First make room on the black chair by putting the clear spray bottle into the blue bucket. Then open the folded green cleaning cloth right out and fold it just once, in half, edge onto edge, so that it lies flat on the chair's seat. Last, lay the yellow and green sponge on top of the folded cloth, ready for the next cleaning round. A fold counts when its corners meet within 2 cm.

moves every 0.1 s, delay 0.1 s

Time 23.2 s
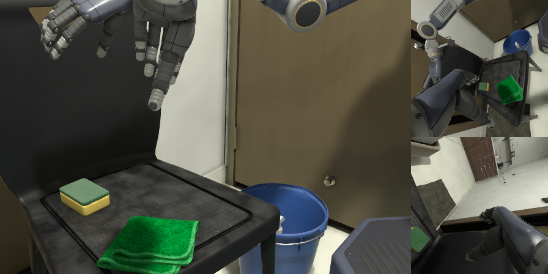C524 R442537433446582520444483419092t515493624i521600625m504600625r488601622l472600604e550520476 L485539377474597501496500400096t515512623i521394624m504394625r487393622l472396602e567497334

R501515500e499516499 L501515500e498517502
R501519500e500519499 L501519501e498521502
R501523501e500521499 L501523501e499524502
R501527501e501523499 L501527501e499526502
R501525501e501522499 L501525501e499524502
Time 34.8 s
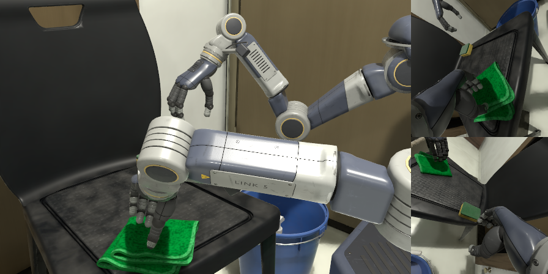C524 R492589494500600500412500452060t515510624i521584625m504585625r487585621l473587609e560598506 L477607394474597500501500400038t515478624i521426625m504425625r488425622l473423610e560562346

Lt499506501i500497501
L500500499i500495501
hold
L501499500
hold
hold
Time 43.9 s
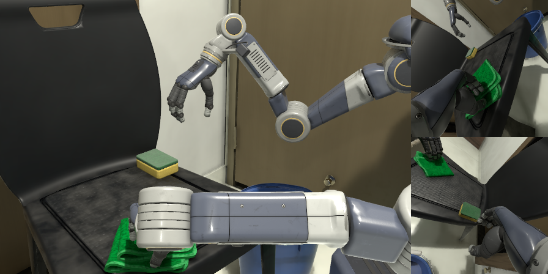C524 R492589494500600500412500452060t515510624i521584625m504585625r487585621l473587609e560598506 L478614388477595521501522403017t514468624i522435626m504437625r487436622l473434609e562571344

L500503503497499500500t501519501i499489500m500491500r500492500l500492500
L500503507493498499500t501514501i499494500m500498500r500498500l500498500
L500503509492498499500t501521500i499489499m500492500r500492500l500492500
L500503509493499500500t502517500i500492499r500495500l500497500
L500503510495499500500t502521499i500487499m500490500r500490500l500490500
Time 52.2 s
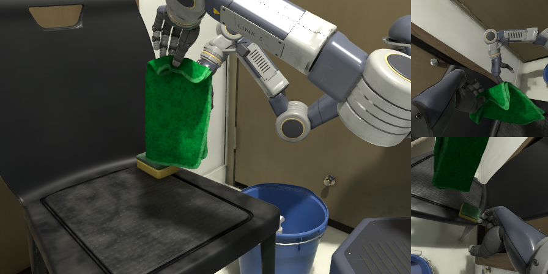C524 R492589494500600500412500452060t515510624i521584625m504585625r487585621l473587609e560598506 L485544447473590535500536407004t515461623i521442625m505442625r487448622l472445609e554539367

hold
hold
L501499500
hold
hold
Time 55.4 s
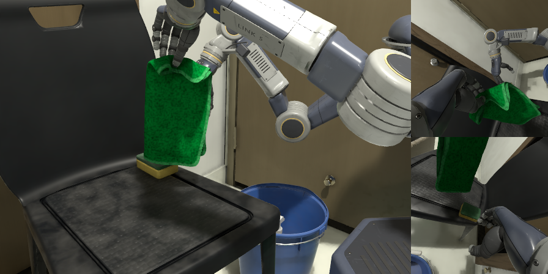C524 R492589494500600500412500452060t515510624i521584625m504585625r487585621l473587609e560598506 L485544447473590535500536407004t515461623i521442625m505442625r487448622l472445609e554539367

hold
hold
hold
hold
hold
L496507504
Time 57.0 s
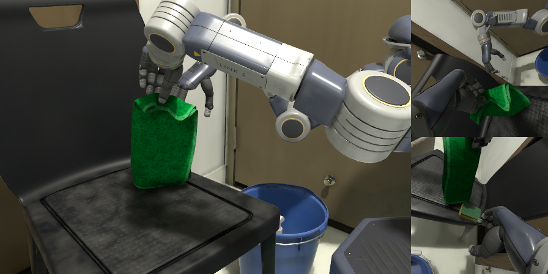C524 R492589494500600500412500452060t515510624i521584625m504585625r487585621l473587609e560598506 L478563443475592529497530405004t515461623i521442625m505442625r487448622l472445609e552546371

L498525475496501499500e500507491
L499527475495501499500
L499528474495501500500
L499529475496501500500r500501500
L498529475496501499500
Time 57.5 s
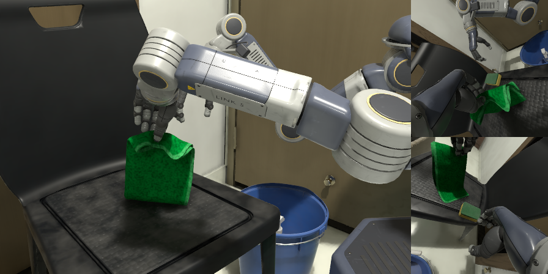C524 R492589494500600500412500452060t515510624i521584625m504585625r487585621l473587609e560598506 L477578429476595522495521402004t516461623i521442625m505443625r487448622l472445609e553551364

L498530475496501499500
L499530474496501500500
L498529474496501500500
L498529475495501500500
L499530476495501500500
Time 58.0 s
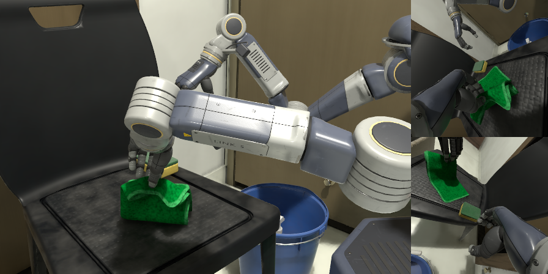C524 R492589494500600500412500452060t515510624i521584625m504585625r487585621l473587609e560598506 L475595414478596515493514401004t516461623i521443625m505443625r487448622l472445609e554558360

L499529475496501500500l500501500
L499528476497501500500
L499525479497501500500
L500520483
L500513488
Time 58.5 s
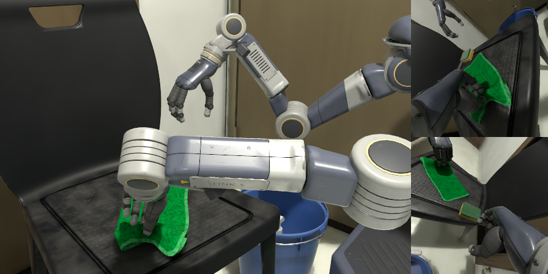C524 R492589494500600500412500452060t515510624i521584625m504585625r487585621l473587609e560598506 L474611401478597509491507401004t516461623i521443625m505443625r487448622l472446609e554564360

L500506493t500496499i500503499m500499500r500495500l500495500
L501502498t499507500i500494500m499491500r500486500l499489501
Lt499515501i500487500m499487500r500482500l500483500
Lt499516501i500487500m500489500r500488500l500489500
Lt500514501i500488500r500492500l501492499
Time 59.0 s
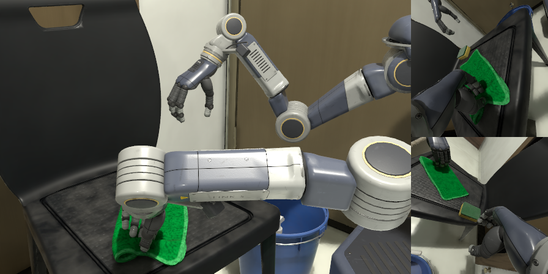C524 R492589494500600500412500452060t515510624i521584625m504585625r487585621l473587609e560598506 L473614397478597509491507401016t515467623i521438625m504435625r487436622l471435610e554565361

Lt501511500i500492500l501495500
hold
Lt501506501
Lt501497500i501500500r500504500l500504500
Lt501490500i500504500m500501500
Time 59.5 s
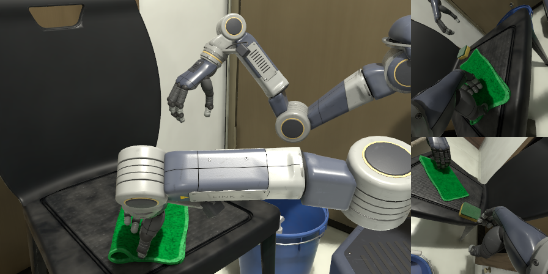C524 R492589494500600500412500452060t515510624i521584625m504585625r487585621l473587609e560598506 L473614397478597508491507401038t514480623i521425625m504429625r487428622l472426610e554565361

Lt502485498i500507500m500503500
Lt502486497i500506499m500503499
Lt501492498i500505499m500503499r500502500l500502500
Lt500499500i500502500m500502500r500503500l500503500
Lt500504502i500500501
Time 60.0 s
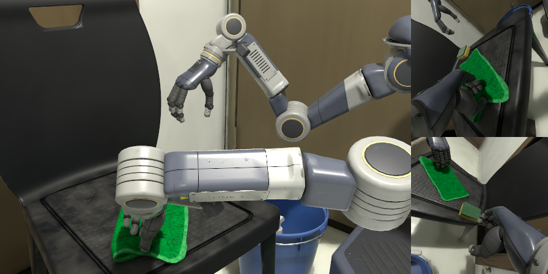C524 R492589494500600500412500452060t515510624i521584625m504585625r487585621l473587609e560598506 L473615397478597508491507401018t516464621i521432624m504432624r487432622l472431610e554565361

Lt500505502r500502500
Lr500502500l500502500
L502496500500499500500t500503501r500502500
L503485500500496499500e501492489
R501500497 L504478499500491498500t500502501i500499500
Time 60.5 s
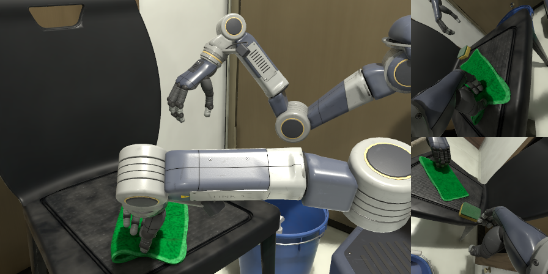C524 R492589494500600500412500452060t515510624i521584625m504585625r487585621l473587609e560598506 L473613397478597508492507401021t515469623i521432625m504433625r487436622l472434610e554565360

R501501489 L507482498501483498500t500504501m500499501r500497500l500498500
R501504481 L509489497502477497500t500504500r500495500l500495500
R502506470 L510493497502473496500t500506500i500498500m500496500r500493500l500493500
R503508459t500502500i500498500m500498500r500498500l500499500 L512494498502469495500t500503500i500500501m500499500r500496500l500496500e519493468
R503511453500497500500t500504500m500499500r500497500l500497500 L513495498503467495500t500503500i500499500m500498500r500497500l500497500e518488472
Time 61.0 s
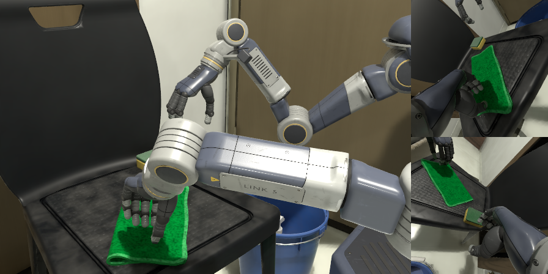C524 R493591483500600500412500452060t515510624i521584625m504585625r487585621l473587609e560600502 L477606396483598501533507406030t515475624i521430625m504431625r487431622l472429610e562563342

R503513451500492500500t500501500i500499500r500498500l500496500 L512495498503467495500t500501500r500499500l500499500e515483479
R502516452500484500500t500508500i500492500m500492500r500492500l500493500 L512495497503467495500e512476485
R502518455500477500500t500506500i500488500m500488500r500493500l500490500 L512495497503467495500m500501500r500501500e509470491
R502516463500476500500t500511500i500488500m500488500r500488500l500490500 L512496497503467495500m500501500l500501500e506468497
R502513473499480500500t500502500i500499500m500499500r500494500l500495500 L512496497503467495500t500499500i500501500e502470503
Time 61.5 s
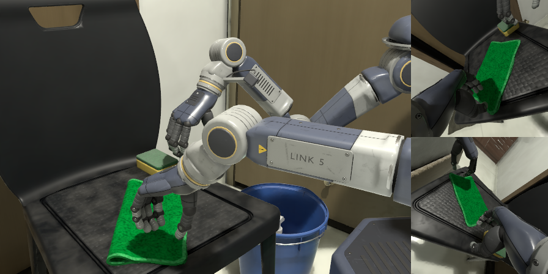C524 R494600457500600501429501430042t515517624i521573625m504574625r487576622l473576610e561603492 L484604394492600498583505444031t515476624i521430625m504430625r487430622l472427610e570551331

R501507485499488501500t501513498i500494499m500498500r500494500l500496500 L510496498503471495500t500497500e500473507
R501503495499495501500t500503500i500496500m500495500r500497500 L508497499502476496500t500500501i500500501
R501500500t499503500m500495500 L505498499501485497500
Rt500504500i500498500m500499500 L502498500501494499500t500501500
Rt501520494i500490497m500496498 L501499500
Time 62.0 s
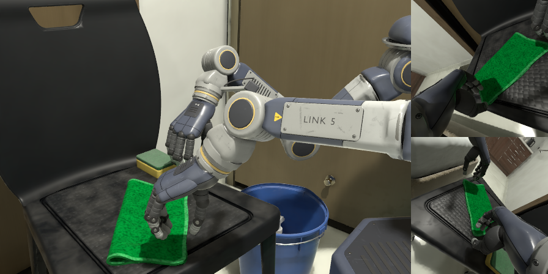C524 R494603451500600499441499419027t515526624i521567625m504568625r487568622l473571610e561603490 L489603393500600500599500483031t515476625i521430626m504431625r487430622l472428610e571538333

Rt500501500i500499500m500499500 Li500501499
Rt499494502i500503501 Lt500501500i500500499m500499500r500499500l501499500
R500501500503504500500t499489503 L495502505t500505500i500495500m500494500r500495500l501494500
R499503501507509500500 L487506512500499500500t500502500i500498500m500498500r500498500l500498500
R498505501510514499500i500501500 L479510520500498501500t500509500i500491500m500492500r500492500l500492499
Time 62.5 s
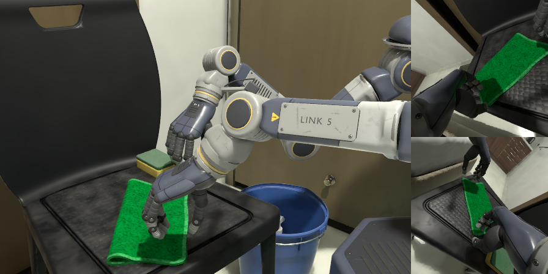C524 R494603452500600503437502422025t515527624i521566625m504567625r487568622l473571610e561603490 L487604394500600500599500484036t515478624i521428626m504427625r487427622l473425610e570539334

R497507502513518499500 L474512525500497502500t500502500i500496500m500496500r500496500l500497500
R497508502514519500500 L476514522500497502500t500508500i500492500m500492500r500492500l500493500
R497509502513517500500 L483516516500498501500t500512500i500489500m500489500r500488500l501492500e485510523
R498510501510512500500 L491515509m500490500
R499511501505507500500 L497513503500499501500
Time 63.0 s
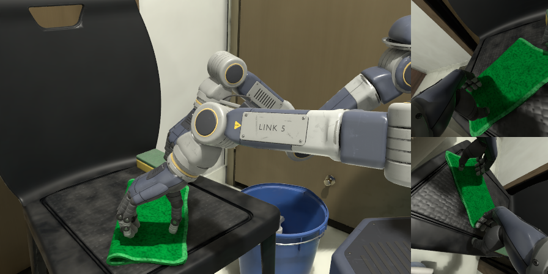C524 R492608453506597525416519448026t515526624i521567625m504567625r487568622l473571610e559602487 L475612405499600500599501488060t515490625i521415626m504415626r487414622l473414609e560545347

R500508501502503500500 L500509500
Ll500499500
hold
R501500500 Ll500499500
Ll499498499
R502502499 Lt501501500m500499500
R503505498
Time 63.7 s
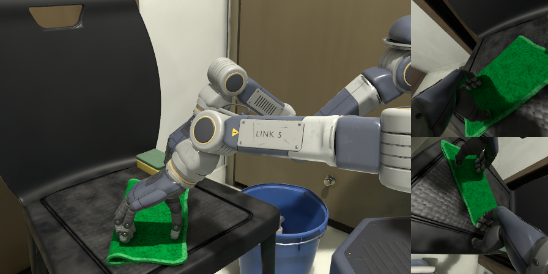C524 R492611454507596528414520453026t515526624i521567625m504567625r487568622l473571610e560603486 L475614405498600500599502489067t514494624i521412625m504412625r487411622l473411609e559547349

R503507498 Ll500501501
R502507499
R505504498499499501500 Lt501501500m500498500l501501501
R511503495497498501500 Ll500499500
R514502492496498501500
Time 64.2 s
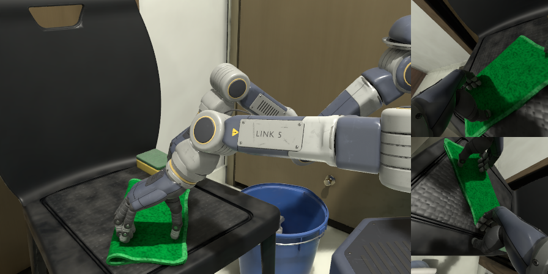C524 R493614453506596527414519452026t515526624i521566625m504567625r487568622l473571610e562605486 L475614405498600500599502489068t515494624i521412625m504412625r487411622l473411609e559547349

R515502491497499501500
R515502490497499501500i501502501
R515502489497498501500 Lm499500500
R515502489498498500500
R514502489499498500500i500502500e505505500 Lt502501500
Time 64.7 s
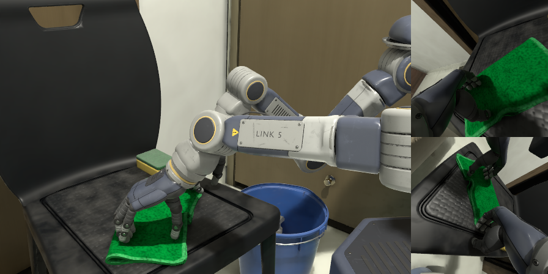C524 R501614447502598521415513448026t515526624i521566625m504567625r487568622l473571610e567611486 L475614405498600500599502489068t515495624i521412625m504411625r487411622l472410609e559547349

R510503492499499500500e503503501
Ri500502500
R502502499
Ri501503501 Lm501500500
Lt501499500i500501500m501502500r500501500l500502500
R501493502 L501494500t500496500m500501500r500506500l500505500
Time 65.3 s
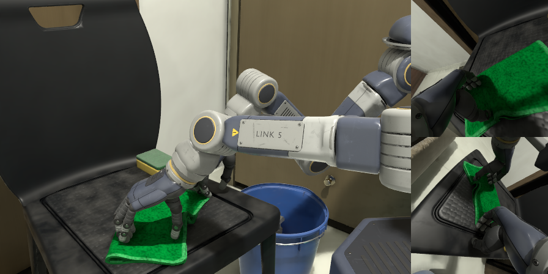C524 R504614444501598519416511447026t515526624i521567625m504567625r487568622l473571610e568612486 L475614405498600500599502489068t515495624i521412625m504411625r487411622l472410609e559547349

R501482505t500499500i501504501m500501500r500501500 L501484500t501479499i500510500m500505500l500505500
R498477519497498500500i500501500 L503476501t502464494i500519499m500510499r500505500l500503500
R494480537493496500500t500499500m500501500r500501500l500501500 L507475503t503460489i499523497m500514498r500505500l500504500
R492486548491495500500m500501500 L512481507499500500500t499506501i500501500m500501500r500506500l500506500e503485500
R492490551490495500500t500499500r500501500 L517490511498501501500t498512505i500501501m500504501r500508500l500509500e503487500
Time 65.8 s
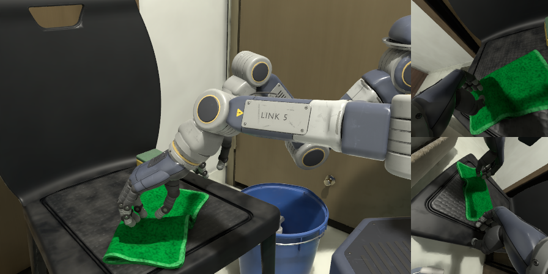C524 R503606455501599513418508443029t515526624i521570626m504568625r487569622l473571610e566609489 L477605406498600500599502489013t517456618i520434624m504424624r487419622l472418609e560543348

R494493545491496500500 L521497514497502503500t498512505i501501501m500510501r500512500l500513500e503489500
R495496534493497500500 L522501515494503504500t500501501i500504500r500513500l500512500e501489504
R497497520496498500500 L521502515492504505500t500498501i500505500m500510500r500506500l500505500e499489508
R499498508 L520503516492504506500i500504500r500505499l500503500e498492509
L520505515493504506500t500495499m500501500e498493510
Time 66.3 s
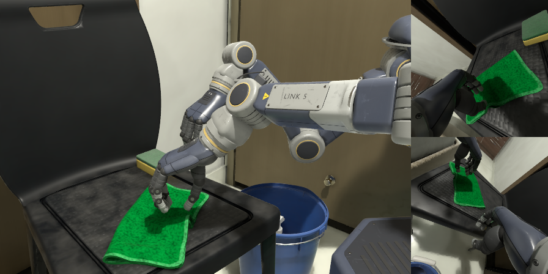C524 R500603473500600500422500437030t514525624i521569626m504569625r487570622l473571610e567609498 L488604413490599490598508483022t515471624i521435625m504435625r487434622l472432609e561536349

L518504514493504505500t500499500i500501500m500501500r500501500l500501500
L512502509495503503500r500501500l500501500
hold
L502500500
hold
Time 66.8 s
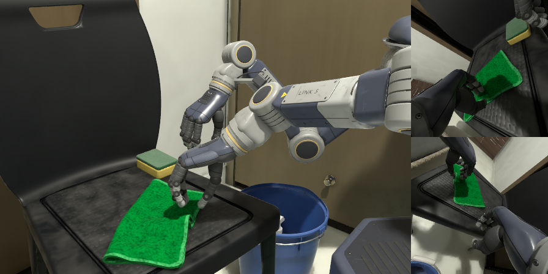C524 R500603473500600500422500437030t514525624i521570626m504569625r487570622l473571610e567609499 L494606418483597483597513478019t515470625i521436625m504436625r487437621l472434609e560533353

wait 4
R500499499
hold
hold
L501508497495503506500
L501516495492506512500
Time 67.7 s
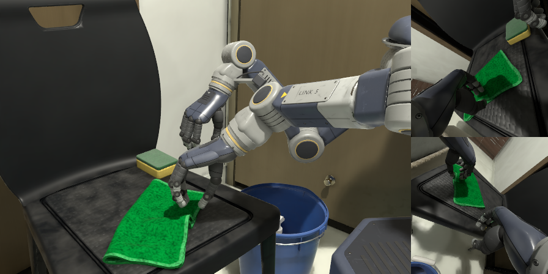C524 R500603473500600500422500438030t514525624i521570626m504569625r487570622l473571610e567609498 L494606418483597483597513478019t515470625i521436625m504436625r487437621l472434609e560533353

L501518497494506510500
L500516498496504506500
L497510500
L495503501
L494499502r500499500e498499505
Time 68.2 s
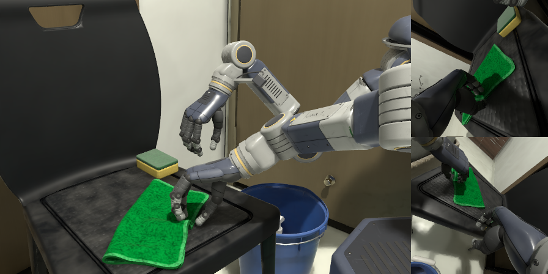C524 R500603473500600500422500438030t514525624i521569626m504569625r487570622l473571610e567609498 L492614416468591475592524468019t515470625i521436625m504436625r487437621l472434609e559538353

L493499502
L493499501
L494500501
L496502501500500498500
L498504500499499496500
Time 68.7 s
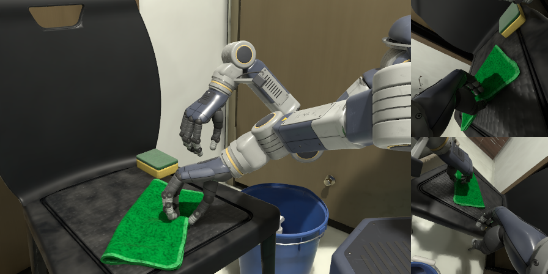C524 R500603473500600500422500438030t514525624i521570626m504569625r487570622l473571610e567609498 L489614417468591475592524468019t515470625i521436625m504436625r487436621l472434609e558538355

L500504500499499497500
hold
hold
L499503498499498497500t503501500
L499503499499498494500t503505500i500496500m500496500r500496500l500496500
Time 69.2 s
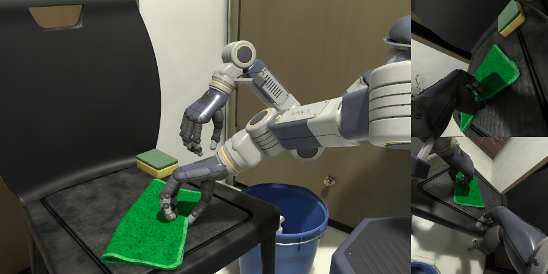C524 R500603473500600500422500438030t514525624i521569626m504569625r487570622l473571610e567609498 L488614417472592474593520469018t513469624i521436625m504436625r487436621l472434609e557538357

L497503500499498495500t503506500
L496502501499498496500t503508500i500495500m500496500l500496500
L497502501499499497500t503510501i500493500m500495500r500495500l500495500
L497502501500500498500t503510501i500492500
L497502501t503513501i500489500m500494500r500493500l501493500e498501505
